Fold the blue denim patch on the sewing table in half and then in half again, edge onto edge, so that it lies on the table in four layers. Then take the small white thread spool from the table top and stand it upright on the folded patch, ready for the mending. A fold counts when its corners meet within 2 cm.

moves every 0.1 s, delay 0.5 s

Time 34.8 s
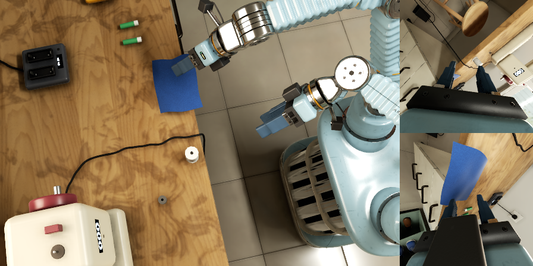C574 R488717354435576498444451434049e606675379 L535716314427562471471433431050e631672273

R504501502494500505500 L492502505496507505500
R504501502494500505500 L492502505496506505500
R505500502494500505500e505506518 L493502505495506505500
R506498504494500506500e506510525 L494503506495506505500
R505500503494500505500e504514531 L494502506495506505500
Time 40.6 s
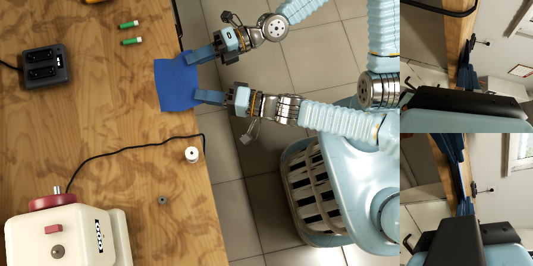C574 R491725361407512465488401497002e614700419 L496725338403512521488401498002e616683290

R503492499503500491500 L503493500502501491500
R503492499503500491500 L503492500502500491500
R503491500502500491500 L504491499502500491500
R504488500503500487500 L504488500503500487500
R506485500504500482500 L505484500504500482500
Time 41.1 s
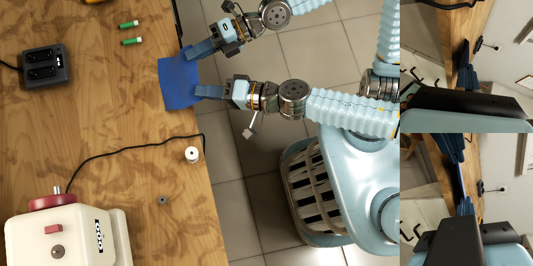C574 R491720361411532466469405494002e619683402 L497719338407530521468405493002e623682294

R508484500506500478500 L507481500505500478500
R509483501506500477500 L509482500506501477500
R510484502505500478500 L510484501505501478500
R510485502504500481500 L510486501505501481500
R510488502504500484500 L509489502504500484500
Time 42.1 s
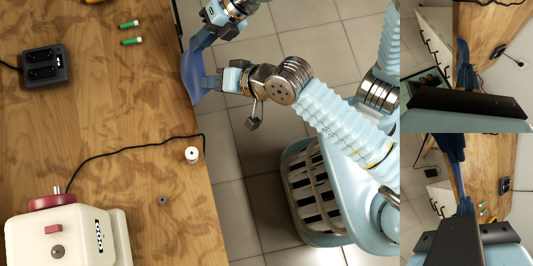C574 R496709362440575472426435484002e612673379 L502708339434570528425435484002e602685274

R501498499
hold
hold
hold
R502498499
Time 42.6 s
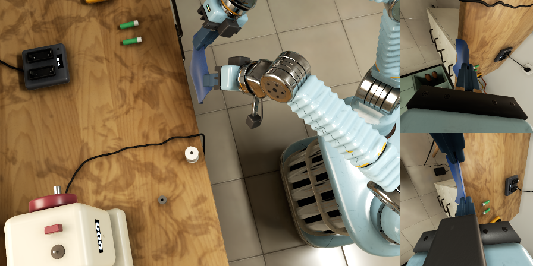C574 R498708363447581474420442483002e608673375 L503707340440575529420443483002e599688276

hold
hold
R501498499
hold
hold
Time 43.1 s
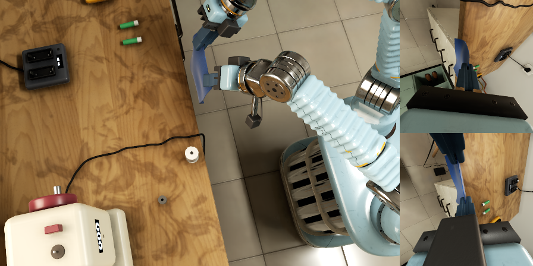C574 R498708363447581474420442483002e608673375 L503707340440575529420443483002e598688276

hold
hold
hold
hold
hold
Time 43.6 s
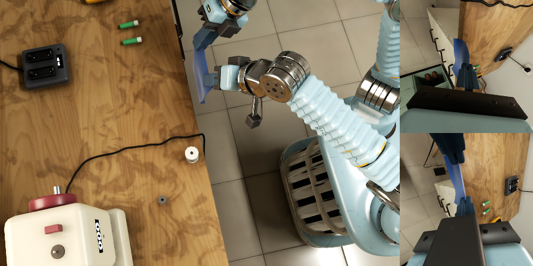C574 R498707362447581474420442483002e608673375 L503707340440575529420443483002e598688276

hold
hold
hold
hold
R498503499 L498503498500499502500
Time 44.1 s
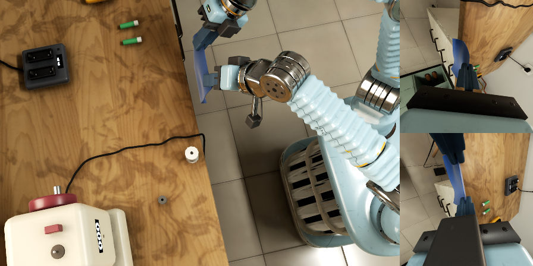C574 R498707362447581474420442483002e608673375 L503707340440575529420443483002e598688276

R495508498500500502500 L495508497500499503500
R489510496499500504500 L489510495499500505500
R484507495499500506500 L484508494499500505500
R479504494499500506500 L480504494499500506500
R477503494499500507500 L478503494499500507500
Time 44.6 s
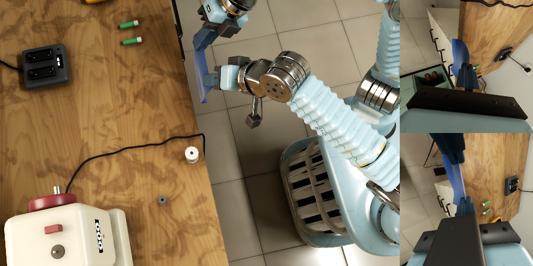C574 R498707362447581474420442483002e608673375 L503707340440575529420443483002e598688276

R477502494498500508500 L477502494498500508500
R478502494498500509500 L478503494498500509500
R479504494497500510500 L479505494498500510500
R480506494497500511500 L480507494498500511500
R483508495497500512500 L483508495497500512500
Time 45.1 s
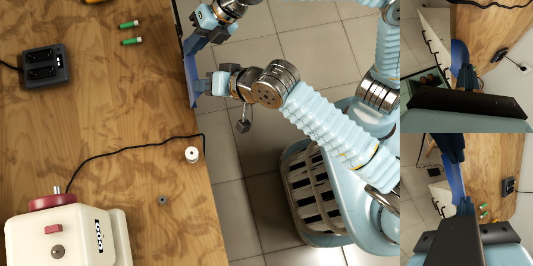C574 R490712361442577473424437484002e605673373 L496711338435570528425437483002e597689275

R486508496498500512500 L486508496497500512500
R490507496498500511500 L490507497498500510500
R493505498498501508500 L493506497499500508500
R496502499499501505500
L499500499
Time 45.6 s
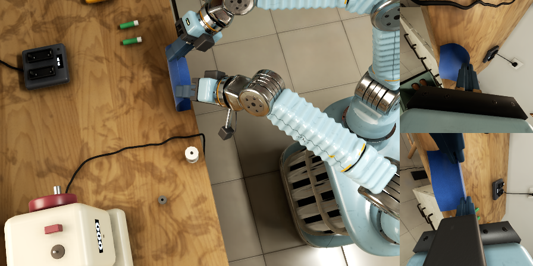C574 R481714359432568471433427486002e601674371 L486714336426562526434427486002e595691275

R501498499
hold
hold
hold
R504501500500500497500 L504501500500500498500
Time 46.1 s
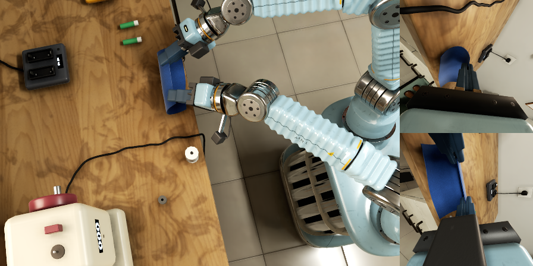C574 R475718358423556469444418488002e600674372 L481718335418551524445417488002e597690276

R508505501501501495500 L506504501501501495500
R510508501501503495500 L508508501501503495500
R510509501 L507509501
R509508501500503501500 L507509501500503501500
R508506501500502503500 L506507501499502503500
R505503500
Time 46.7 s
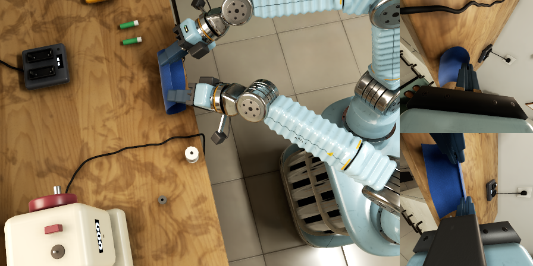C574 R476718358423557470444418488002e600674372 L481718335418552524445418488002e596690276

R503500500500501501500 L502500499500501501500
hold
hold
hold
hold
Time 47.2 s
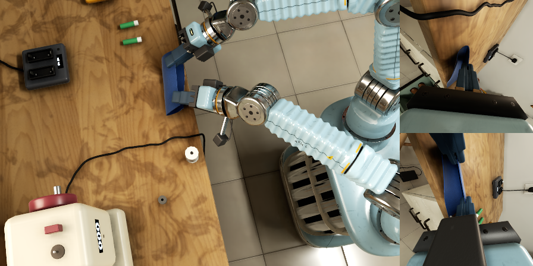C574 R479723358424559473441420490002e603674373 L484723336420554528442419490002e597689274

R500498499
Re498503506
hold
Re500504511
hold
Re499503510
hold
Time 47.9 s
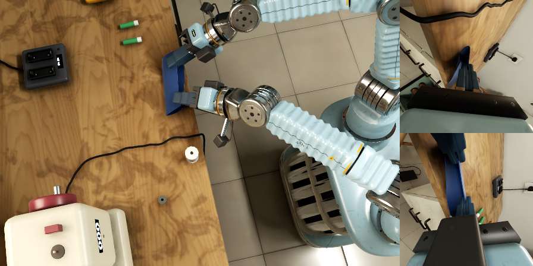C574 R480724359423558474442419491002e604674374 L484723335420553528442419490002e598688274

Re499503509
hold
Re499504509
hold
Re499504510
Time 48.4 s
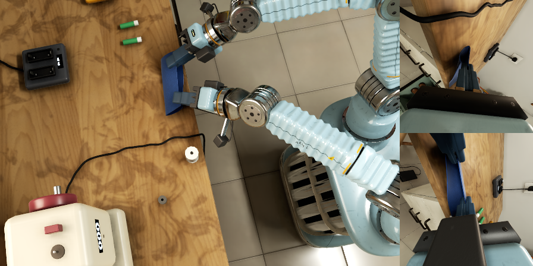C574 R480724358423558474442419491002e604675378 L484723335420553528442419490002e597688274

hold
Re498504510
hold
Re498505511
Re498506512
